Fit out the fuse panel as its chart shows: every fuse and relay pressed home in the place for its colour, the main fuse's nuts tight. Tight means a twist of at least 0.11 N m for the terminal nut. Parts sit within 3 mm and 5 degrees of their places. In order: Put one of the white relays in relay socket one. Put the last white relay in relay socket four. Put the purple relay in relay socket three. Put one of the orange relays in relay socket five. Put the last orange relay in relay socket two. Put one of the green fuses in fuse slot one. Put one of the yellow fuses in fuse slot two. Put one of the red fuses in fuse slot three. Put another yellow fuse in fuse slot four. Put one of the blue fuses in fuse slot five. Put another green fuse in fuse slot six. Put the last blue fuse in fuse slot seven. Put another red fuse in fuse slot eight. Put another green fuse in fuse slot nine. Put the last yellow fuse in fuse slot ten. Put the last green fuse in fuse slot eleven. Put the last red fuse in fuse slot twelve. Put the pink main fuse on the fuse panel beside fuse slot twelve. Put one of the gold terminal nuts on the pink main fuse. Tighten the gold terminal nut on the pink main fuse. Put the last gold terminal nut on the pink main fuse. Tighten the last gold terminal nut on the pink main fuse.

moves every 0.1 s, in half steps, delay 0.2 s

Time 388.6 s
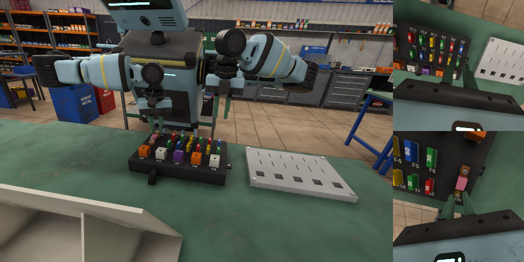C526 R468573396500600500406500466020e391521393 L524549381500600500598500483021e594517405

hold
hold
hold
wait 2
R500500500500520500500
R502500502500540500500e502492500
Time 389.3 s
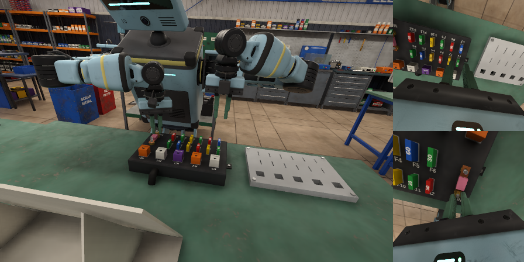C526 R468573396500600500406500466013e391521393 L524549381500600500598500483021e594517405

R502500502500554500500
R502500500500562500500
R502500500500566500500
R502500500500564500500
R502500500500560500500
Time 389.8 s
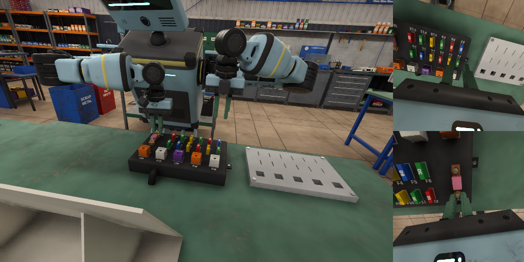C526 R468573396500600500400500508013e391520393 L524549381500600500598500483021e594517405

R502500500500558500500
R502500500500552500500
R500500500500546500500
R500500500500528500500
hold
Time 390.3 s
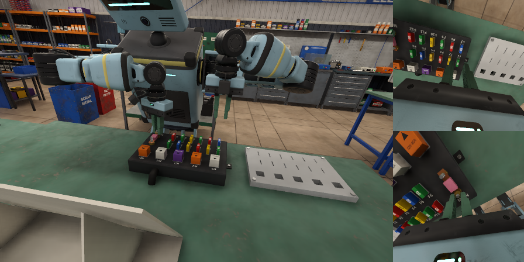C526 R469573396500600500418500558013e392519393 L524549381500600500598500483021e594517405

hold
R498500500502500500507
hold
hold
hold
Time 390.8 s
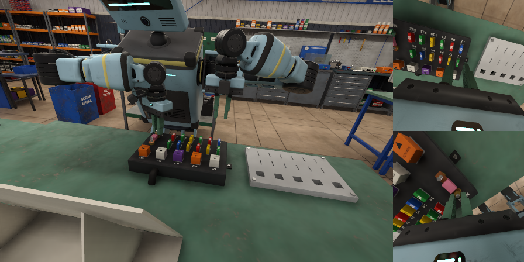C526 R469573396500600500424500565019e392519393 L524549381500600500598500483021e594517405

R500500500500496500500
R500500500500476500500
R498500502500454500500
R498500502500434500500
R496500501500422500500
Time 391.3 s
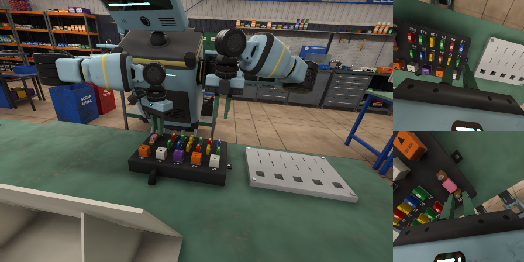C526 R469573396500600500416500555020e392520393 L524549381500600500598500483021e594517405

R496500499500416500500e496496501
R496500499498418500500
R498500500498428500500
R498500500500442500500
R500500500500466500500
